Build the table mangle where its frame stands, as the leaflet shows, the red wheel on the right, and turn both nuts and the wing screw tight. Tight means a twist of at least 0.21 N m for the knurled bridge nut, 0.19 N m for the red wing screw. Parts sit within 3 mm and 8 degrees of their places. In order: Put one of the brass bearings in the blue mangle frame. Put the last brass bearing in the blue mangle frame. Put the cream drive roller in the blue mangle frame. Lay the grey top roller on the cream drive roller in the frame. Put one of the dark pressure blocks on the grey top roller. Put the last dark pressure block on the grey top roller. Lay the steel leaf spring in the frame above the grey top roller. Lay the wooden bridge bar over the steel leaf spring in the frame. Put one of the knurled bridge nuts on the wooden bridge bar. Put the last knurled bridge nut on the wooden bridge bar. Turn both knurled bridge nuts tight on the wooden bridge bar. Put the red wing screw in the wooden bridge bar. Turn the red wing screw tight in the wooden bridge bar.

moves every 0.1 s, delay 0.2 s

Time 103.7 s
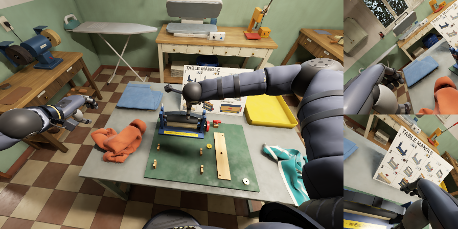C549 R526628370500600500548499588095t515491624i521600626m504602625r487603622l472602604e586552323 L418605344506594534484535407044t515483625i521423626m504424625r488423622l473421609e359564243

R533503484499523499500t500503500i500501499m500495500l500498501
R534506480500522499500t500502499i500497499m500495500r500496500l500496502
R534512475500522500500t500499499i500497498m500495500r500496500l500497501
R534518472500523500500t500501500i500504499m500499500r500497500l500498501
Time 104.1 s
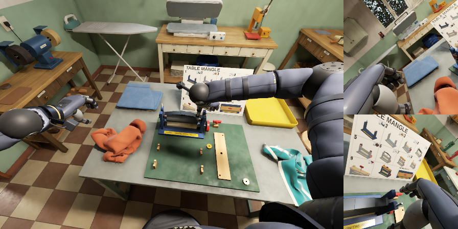C549 R540630363501600500575499566083t515499625i521596627m504598625r487598622l472598606e593554320 L418605344506594534484534407044t515483625i521423626m504424625r488423622l473421609e359564243

R532524470499522500500t500511501i500502500m500496500r500496500l500498501
R529529470499521500500t500503500i500497499m500495500r500496500l500499500
R525535470500522500500i500496499r500497500
R521538470500522500500
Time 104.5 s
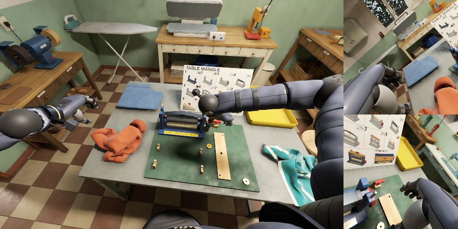C549 R554640350500600500593500538074t515505625i521596626m504594625r488593622l472594608e600560315 L418605344506594534484535407044t515483625i521423626m504424625r488423622l473421609e359564243

R517540473500522499500t500501500i500501500
R514541477500521499500t500499500i500497500l500498501e497520499
R509538483500519500500i500497500
R505532489500516500500t500499500
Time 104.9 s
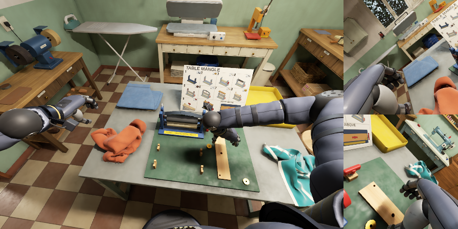C549 R562657338501600500600499505074t515503625i521594625m504591625r488592622l472593608e600570313 L418605344506594534484535407044t515483625i521423626m504424625r488423622l473421609e359564243

R503522494499511500500l500501500
R501513497500506500500
R500505499l500502499
R500501500500501501500
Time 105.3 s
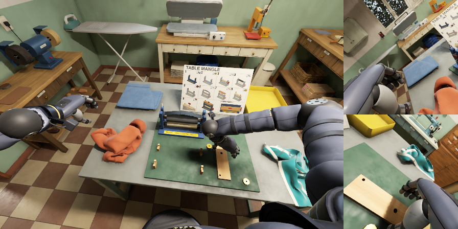C549 R564668334501600500599499487074t515502625i521591625m504591625r488592622l472593608e598576313 L418605344506594534484535407044t515483625i521423626m504424625r488423622l473421609e359564243

hold
hold
R500502500500499500500
R500506500
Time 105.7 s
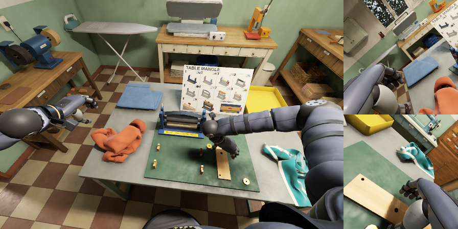C549 R564668335500600500599500486074t515502625i521591625m504591625r488592622l473590609e598576313 L418605344506594534484535407044t515483625i521423626m504424625r488423622l473421609e359564243

R500509499
R500511499
R500510500
R500507500
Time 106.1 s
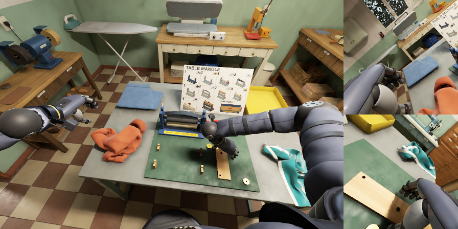C549 R564672334500600500599500487074t515502625i521591625m504591625r488592622l473590609e597578313 L418605344506594534484535407044t515483625i521423626m504424625r488423622l473421609e359564243

R500503500
hold
Rt500503500i500495500m500496500r500496500l499497500
Rt500511500i500488500m500488500r500488500l499489500
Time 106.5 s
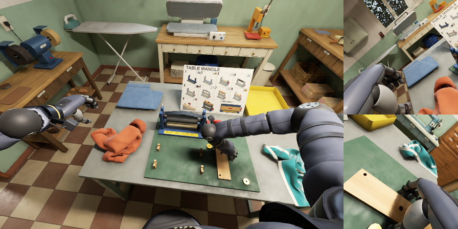C549 R564674334500600500599500487074t515502625i521591625m504591625r488592622l473590609e596579314 L418605344506594534484535407044t515483625i521423626m504424625r488423622l473421609e359564243

Rt500511500i500488500m500488500
Rt500511500i500489500m500488500r500488500
Rt500503500i501500500m500499500r500495500
Rt501508500i500496500m500499500r500499500
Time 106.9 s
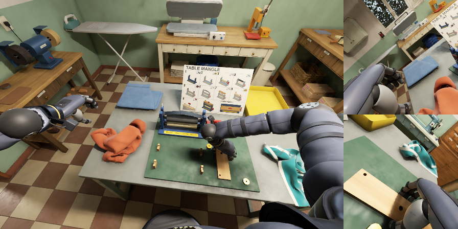C549 R564674334500600500599500487055t515510625i521580625m504580626r488580622l472579609e596579314 L418605344506594534484534407044t515483625i521423626m504424625r488423622l473421609e359564243

Rt501519498i500492499m500497499r500498499
Rt501527495i499487498m500494498r500497499
hold
Rt501527495i499484498m500491499l500497500
Ri500484498m501490499
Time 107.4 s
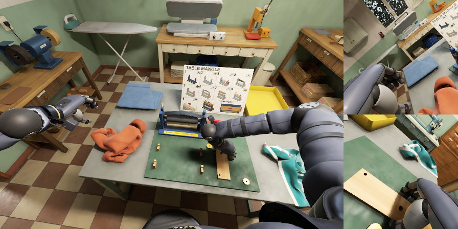C549 R564674334500600500599500487053t515513625i521580625m504581625r487580622l472579609e596579314 L418605344506594534484534407044t515483625i521423626m504424625r488423622l473421609e359564243

hold
hold
R500494500
R500487500
R500474499
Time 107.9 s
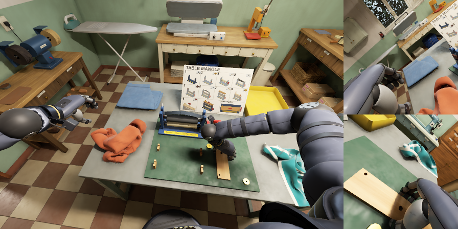C549 R564673334500600500599500487052t516513625i521580625m504580626r487580621l472576609e597578313 L418605344506594534484534407044t515483625i521423626m504424625r488423622l473421609e359564243

R500462497500499500500
R500453496500495500500
R500449494500490500500
R499448494500484500500
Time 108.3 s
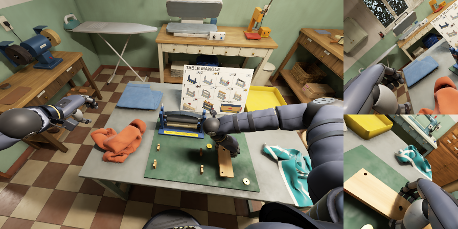C549 R564657333500600500600500490052t516513625i521580625m504580626r487580621l472576609e602571312 L418605344506594534484534407044t515483625i521423626m504424625r488423622l473421609e359564243

R497450496499479499500
R493453500499477499500e509473495
R489455504500477500500e506475496
R483460509500477500500
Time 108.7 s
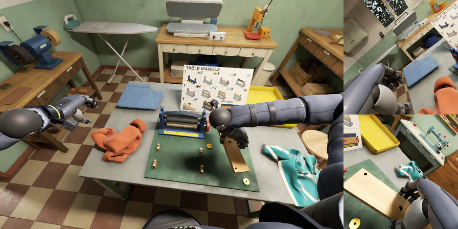C549 R561633332500600500597500524052t516513625i521580625m504580626r487580621l472576609e608559308 L418605344506594534484535407044t515483625i521423626m504424625r488423622l473421609e359564243

R476467515500477500500
R469476523500477500500
R465483529500477500500
R462487532500477500500t499526495m500491498r501496500
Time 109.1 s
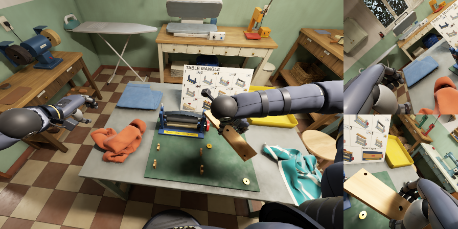C549 R550619340500600500583500556052t516513625i521580625m504580626r487580621l472576609e606552310 L418605344506594534484535407044t515483625i521423626m504424625r488423622l473421609e359564243

R461489534500476500500
R461491535500476500500
R460492536501477501500
R460495537501478501500
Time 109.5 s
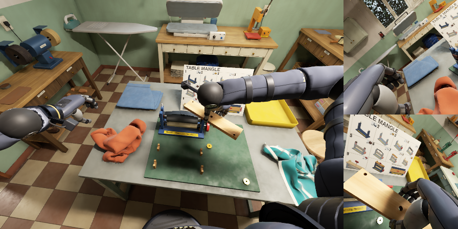C549 R533615356501600499557500582052t515513625i521580625m504580626r488580622l472576609e596548317 L418605344506594534484535407044t515483625i521423626m504424625r488423622l473421609e359564243

R461498537501478501500e477495512
R464504534500478501500
R469509529500480500500
R478516519501485500500
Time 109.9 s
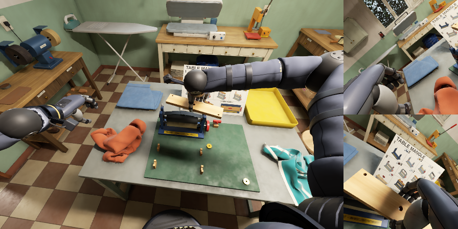C549 R519615370500600500530500595052t515513625i521580625m504580626r488580622l472576609e586547323 L418605344506594534484534407044t515483625i521423626m504424625r488423622l473421609e359564243

R488520511501489501500
R495519505500494501500
R499513502501498501500
R500507499
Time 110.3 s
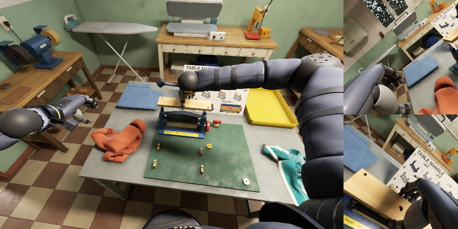C549 R512623376501600500513500599052t515513625i521580625m504580626r488580622l472576609e582551325 L418605344506594534484534407044t515483625i521423626m504424625r488423622l473421609e359564243

hold
hold
Rt501527495
hold
R500500500
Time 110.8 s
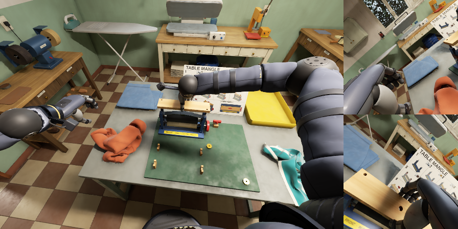C549 R512624376500600501513499599052t515513625i521580625m504580626r488580622l472576609e582552325 L418605344506594534484534407044t515483625i521423626m504424625r488423622l473421609e359564243

R499501500499500500500
R499502500499500499500
R499503500
R500504500
R500504500
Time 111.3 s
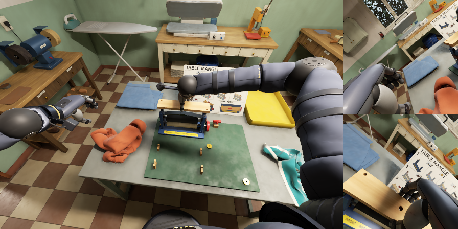C549 R511625376501600500513500599052t515513625i521580625m504580626r488580622l472576609e581552325 L418605344506594534484534407044t515483625i521423626m504424625r488423622l473421609e359564243

R500504500
R500505499
R500505499
R500504500
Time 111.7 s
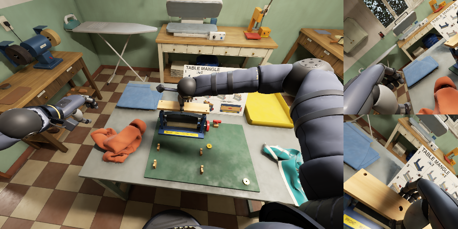C549 R511628376501600500513500599052t515513625i521580625m504580626r488580622l472576609e581554326 L418605344506594534484534407044t515483625i521423626m504424625r488423622l473421609e359564243

R500504500
R500505500
R500505500
R500505499
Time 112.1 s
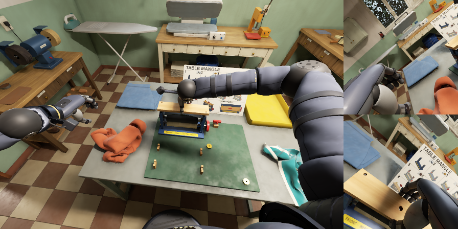C549 R511630376501600500513500599052t515513625i521580625m504580626r488580622l472576609e580555326 L418605344506594534484534407044t515483625i521423626m504424625r488423622l473421609e359564243

R500505499
R500504500
R501504500
R501504500
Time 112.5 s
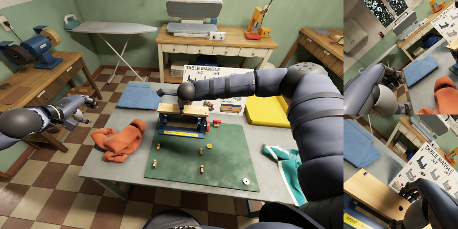C549 R511633376501600500513500599052t515513625i521580625m504580626r488580622l472576609e580556326 L418605344506594534484534407044t515483625i521423626m504424625r488423622l473421609e359564243

R500504500
R500504500
hold
Rt502527495
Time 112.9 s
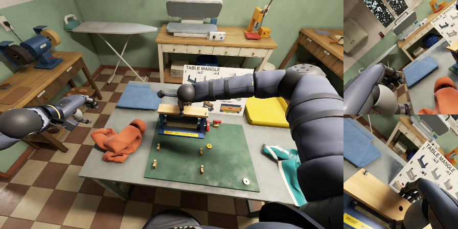C549 R511634376501600500513500599052t515513625i521580625m504580626r488580622l472576609e580557326 L418605344506594534484535407044t515483625i521423626m504424625r488423622l473421609e359564243

hold
hold
R500500500500500500500
hold
hold
hold
R500500500
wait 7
Rt501522496i499488498m500493498r500497500
Rt500508499i500495499m500497499r500499500
Rt500499500i500501500m500501500r500501500l500501500
Rt500498500i500502500m500502500r500502500l500502500
Rt500498500i500503500m500503500r500503500l500503500
hold
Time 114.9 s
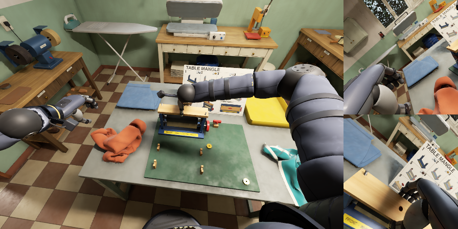C549 R511634376501600500513500599058t515509624i521583625m504583625r488583622l472578609e580557326 L418605344506594534484535407044t515483625i521423626m504424625r488423622l473421609e359564243

Rt500496500i500504500m500504500r500504500l500505500
R501499499t500492500i500509500m500509500r500509500l501513499
R502496498i500508500m500508500l501511500
R505485496t500496500
R507475493
R507473493l500502499
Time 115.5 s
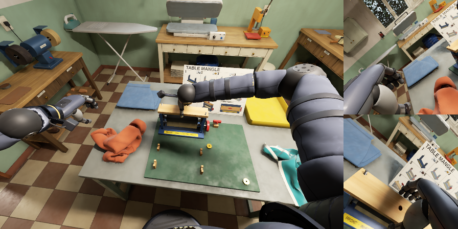C549 R512633375501600500513500599073t515502624i521591625m504591625r488591622l473591609e582556325 L418605344506594534484534407044t515483625i521423626m504424625r488423622l473421609e359564243

R506479495
R503489498
R501497500
hold
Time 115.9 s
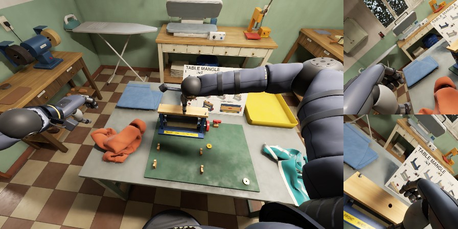C549 R515622373501600500513500599074t515502624i521591625m504591625r488592622l473590609e585551324 L418605344506594534484535407044t515483625i521423626m504424625r488423622l473421609e359564243

hold
hold
Rt500499500i499502500m500496499r500499500
Rt500495500i498507500m500481492r500485497l499500500
Rt500490500i496511500m501459474r501461483l503472499
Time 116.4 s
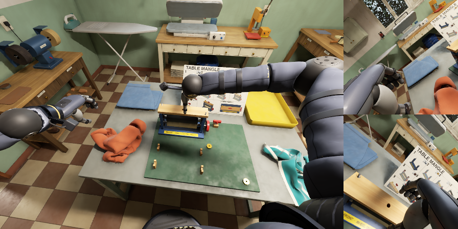C549 R515622373501600500513500599074t515502624i521591625m504591625r488592622l473590609e585551324 L418605344506594534484535407044t515483625i521423626m504424625r488423622l473421609e359564243

Rt500488499i495512499m502458459r502451459l506450480
Rt500491498m503473458r502466452l505453456
Rm502491474r501486462l502478453
Rm500499490l500498470
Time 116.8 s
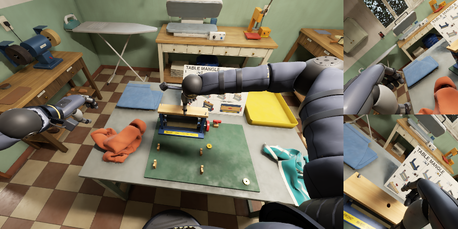C549 R515622373501600500513500599070t515490624i516604624m506545586r489542585l479541591e585551324 L418605344506594534484534407044t515483625i521423626m504424625r488423622l473421609e359564243

Rm500500497l500502492
Rt500499500r500500498l501500498
Rl501500498
Rl501500498
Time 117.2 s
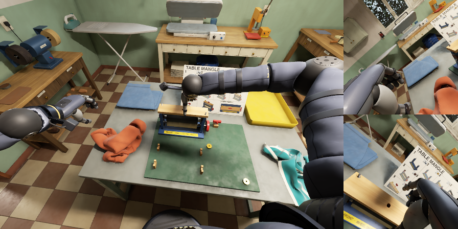C549 R515622373501600500513500599072t515488623i515605624m506544575r490540567l479539561e585551324 L418605344506594534484535407044t515483625i521423626m504424625r488423622l473421609e359564243

hold
Rl500500499
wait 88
R501495499500502501500
R502489498500505501500
R506483494500508501500
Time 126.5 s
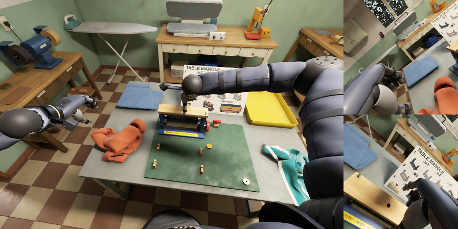C549 R515621373500600500515500599072t515488623i515605624m506544574r490540566l479539560e586551323 L418605344506594534484534407044t515483625i521423626m504424625r488423622l473421609e359564243

R511481489500511502500t500503501i500498501
R520486483501515503500
R527496476501518503500t500508502i500492502
R533508472501520503500t500510503i500489503m500500499r500500499
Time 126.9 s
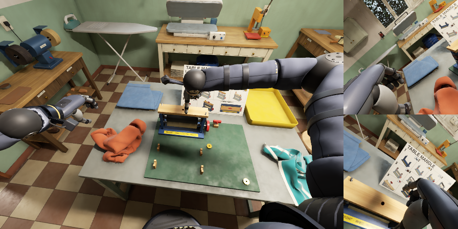C549 R522614367497600502534500594069t515490624i515604624m506544574r490540566l479539560e590548321 L418605344506594534484535407044t515483625i521423626m504424625r488423622l473421609e359564243

R535517470501522504500t500505500i500498500m500499500
R535524469502523504500t500503500i500496500
R535527468502523503500t500504499i500494499
R534529467502522503500t500510500i500489500
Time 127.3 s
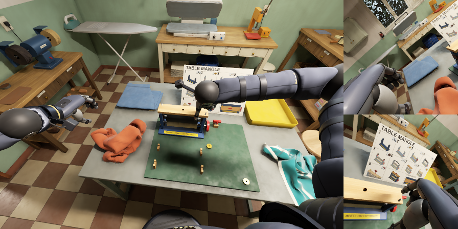C549 R536622354492599507563500578057t515497625i515596626m506543574r490540566l479539559e599553316 L418605344506594534484534407044t515483625i521423626m504424625r488423622l473421609e359564243

R533529467503522503500t500505501i500496501m500500499e514514488
R532529466503522502500t500501500i500499500m500501500e514515488
R531528465503521502500t500506499i500492499
R531527464503520502500i500493499
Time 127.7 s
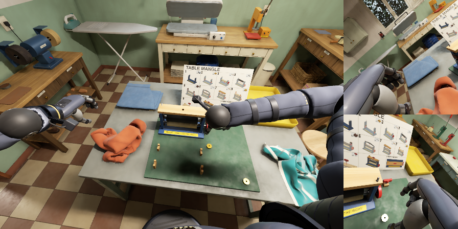C549 R549633341491599513583500556048t515504625i515590626m506543574r490540566l479539559e607560310 L418605344506594534484534407044t515483625i521423626m504424625r488423622l473421609e359564243

R531526463503519501500t500508499i500491499
R530526462503519501500t500510500
R529526462503519501500t500504500i500495500
R529526462503519501500t500503500i500496500
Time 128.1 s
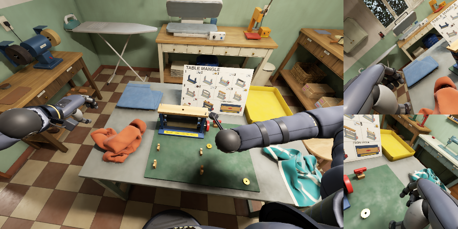C549 R562645325493598521596500529035t515512624i515580625m506544574r490540566l479539559e613568302 L418605344506594534484535407044t515483625i521423626m504424625r488423622l473421609e359564243

R529526463503519501500t500503500
R528526464503519500500i500496500m500500499
R526527466503518500500t501512498i501488498m500500497r500501498l500501498e505510489
R522526471503516500500t500503500i500497500m500499500r500501500l500501500
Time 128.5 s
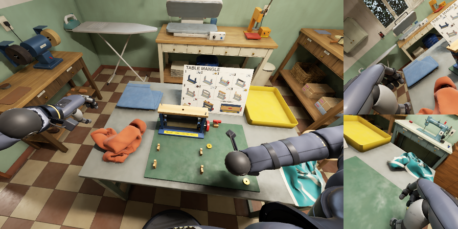C549 R577658306500596527600501497027t515518624i516575625m506544574r490540566l479539559e618574294 L418605344506594534484535407044t515483625i521423626m504424625r488423622l473421609e359564243

R517523478503514499500t499499500i499503500r500500501l500500501
R511517486501509499500t499495501i499507501m500500502
R506510493500505500500
R502504497
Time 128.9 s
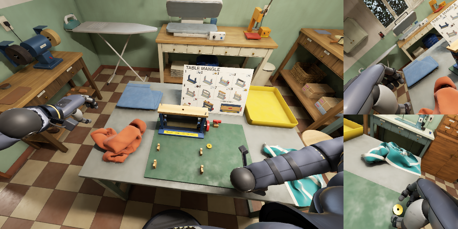C549 R583667298506595530598500480024t515519624i515574625m506543574r490540566l478539560e618578291 L418605344506594534484534407044t515483625i521423626m504424625r488423622l473421609e359564243

R500501500500501500500
hold
hold
R500502500
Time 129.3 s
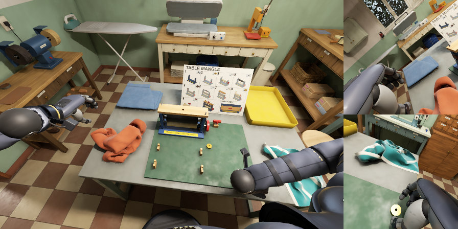C549 R584668298507595530598500478026t515518624i515575625m506544575r490540566l478539560e618579291 L418605344506594534484535407044t515483625i521423626m504424625r488423622l473421609e359564243

R500505500
R500509500
R500512501
R500510501
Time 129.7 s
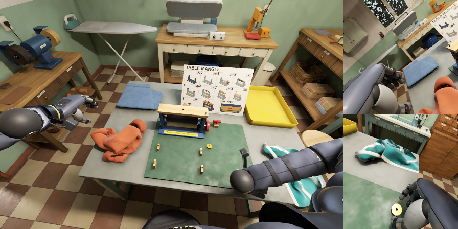C549 R584670298507595530598500478026t515518624i515575625m506544575r490540566l478539560e617580292 L418605344506594534484535407044t515483625i521423626m504424625r488423622l473421609e359564243

R500506500
R500503500
hold
hold
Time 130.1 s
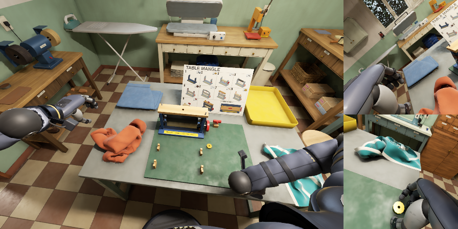C549 R584673298507595530598500478026t515518624i515575625m506544575r490540566l478539560e616582292 L418605344506594534484534407044t515483625i521423626m504424625r488423622l473421609e359564243

Rt500505500i500497500
Rt500513500i500489500
hold
Rt500504500
Rt500504499i500497499m500500499r500500499l501500499
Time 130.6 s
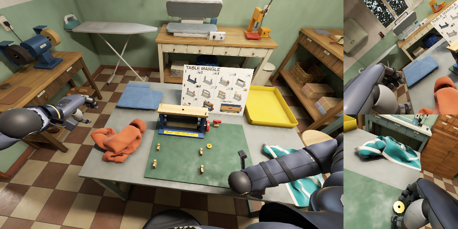C549 R584673298506595530598500478013t515527625i515567625m506544574r490540566l478539560e616582292 L418605344506594534484535407044t515483625i521423626m504424625r488423622l473421609e359564243

Rt501508498i501493498m500500497r500500497l501500497
Rt501510497i501493498
Rt501509498m500500497r500500497
Rt500504499i500496499m500500497r500500497l501501497
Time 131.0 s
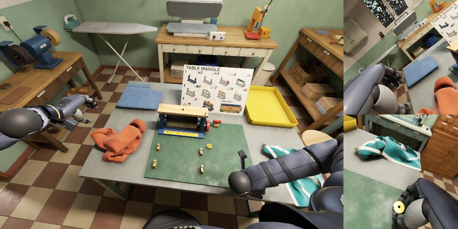C549 R584673298506595530598500478012t515528624i515566625m506544572r490540564l479539558e616582292 L418605344506594534484534407044t515483625i521423626m504424625r488423622l473421609e359564243

Rm500500497
Rm500500497r500501497
Rm500500497l500501499
R499495500
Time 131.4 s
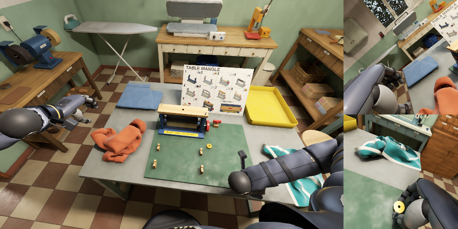C549 R584673298507595530598500478012t515528624i515567625m506544569r490540561l479540555e616582292 L418605344506594534484535407044t515483625i521423626m504424625r488423622l473421609e359564243

R496490502500499500500
R489482509500498500500
R481476516500498500500
R473475522500497500500
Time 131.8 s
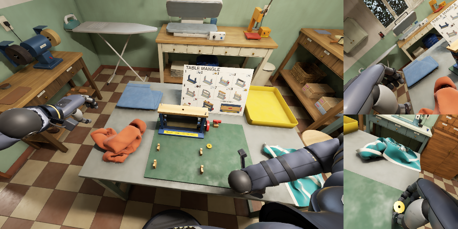C549 R580667301506595530598500480012t515528624i515567625m507544567r490541560l479541554e616580293 L418605344506594534484535407044t515483625i521423626m504424625r488423622l473421609e359564243

R466476527500496500500r500501499
R463477530500496499500
R462478531500496500500e470493533
R462479532500496500500e465483538
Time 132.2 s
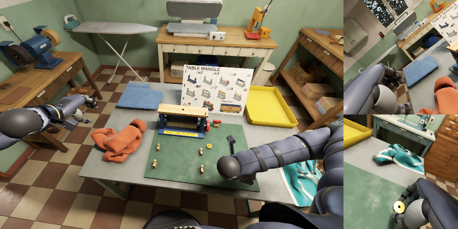C549 R565657313505595530599500485012t515528624i515567625m507544567r490541559l479541554e609580302 L418605344506594534484534407044t515483625i521423626m504424625r488423622l473421609e359564243

R462480532500496500500e462478537
R461481531500497500500e461477533
R461481531500496500500e460474529
R461481532500496500500e461475524
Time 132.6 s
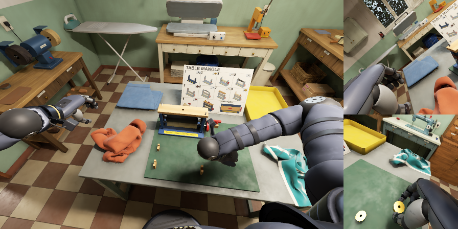C549 R551649325503595530600500490012t515528624i515567625m507544567r490542559l479541554e593572318 L418605344506594534484534407044t515483625i521423626m504424625r488423622l473421609e359564243

R461481532500496500500e463477519
R461481531500496500500e462476516
R461482531501496500500
R462482532501496500500
